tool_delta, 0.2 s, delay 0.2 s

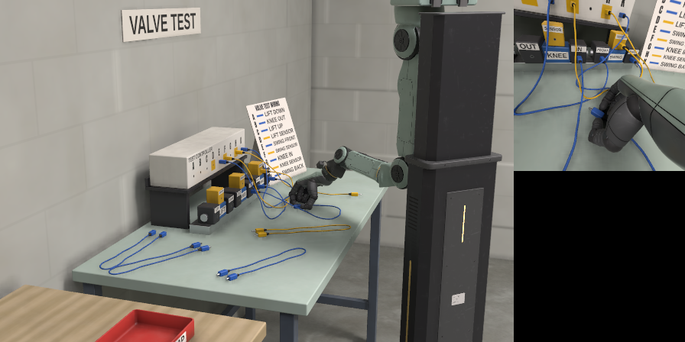R 149 750 2412, -35 91 -25, -59 0 81, 10, tips 23 35 128, 23 77 130, 8 53 89, -13 49 80. Base. Camera 748, 0 24 97, 100 1 0

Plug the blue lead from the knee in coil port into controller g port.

R499500503500500500492t499504500i501491501m500500500r500500500 B500500500
